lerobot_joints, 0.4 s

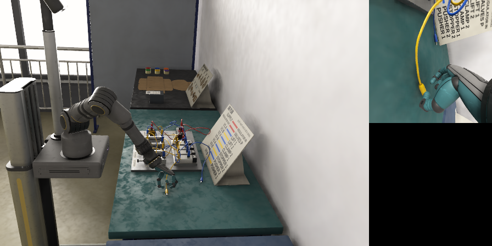R joints 53 51 44 127 -140 49 89, 466 -125 19, 1 -50 -87, 100 3 -1, 13, tips 14 21 90, 15 58 92, 5 37 63. Torso joints 593. Base. Camera 401 -1285 832, 10 92 -39, 99 -8 6
{"j1.pos": 53.1, "j2.pos": 51.1, "j3.pos": 44.2, "j4.pos": 126.6, "j5.pos": -140.3, "j6.pos": 49.4, "j7.pos": 88.7, "grip.pos": 16, "thumb_x.pos": 14.4, "thumb_y.pos": 21.4, "thumb_z.pos": 90.3, "index_x.pos": 14.6, "index_y.pos": 57.6, "index_z.pos": 91.6, "middle_x.pos": 5.4, "middle_y.pos": 36.8, "middle_z.pos": 62.5, "t1.pos": 592.8, "forward.pos": 0.0, "left.pos": 0.0, "turn_left.pos": 0.0}

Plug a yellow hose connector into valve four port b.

{"j1.pos": 52.3, "j2.pos": 55.3, "j3.pos": 42.0, "j4.pos": 124.7, "j5.pos": -144.2, "j6.pos": 50.6, "j7.pos": 89.9, "grip.pos": 16, "thumb_x.pos": 14.4, "thumb_y.pos": 21.4, "thumb_z.pos": 90.2, "index_x.pos": 14.4, "index_y.pos": 58.2, "index_z.pos": 91.1, "middle_x.pos": 5.5, "middle_y.pos": 36.8, "middle_z.pos": 62.6, "t1.pos": 592.8, "forward.pos": -0.2, "left.pos": 0.0, "turn_left.pos": 0.0}
